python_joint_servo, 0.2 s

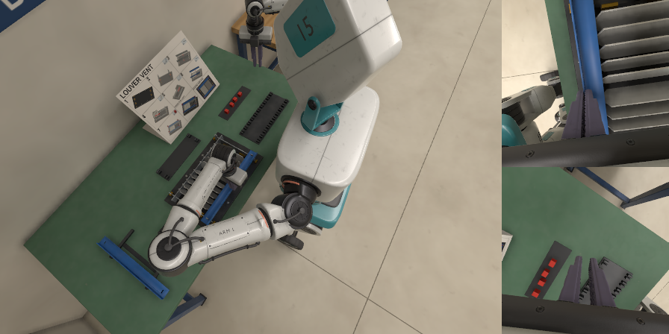R joints 129 64 -123 101 -74 90 106, 439 -370 155, 0 -1 -100, -96 -27 1, 13. L joints 117 48 -115 139 -82 77 169, 292 187 73, 0 6 -100, 99 -13 -1, 2. Torso joints 362. Base. Camera 53 379 929, 23 -32 -92, -90 -43 -7
right.servo_j([2.249, 1.113, -2.140, 1.757, -1.288, 1.579, 1.854])
right.gripper.move(0.013)
left.servo_j([2.037, 0.834, -2.012, 2.424, -1.433, 1.345, 2.945])
left.gripper.move(0.002)
torso.move(0.362)
base.move(0.000, 0.000, 0.000)

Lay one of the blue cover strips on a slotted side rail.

left.servo_j([2.022, 0.831, -2.022, 2.425, -1.456, 1.336, 2.954])
left.gripper.move(0.000)
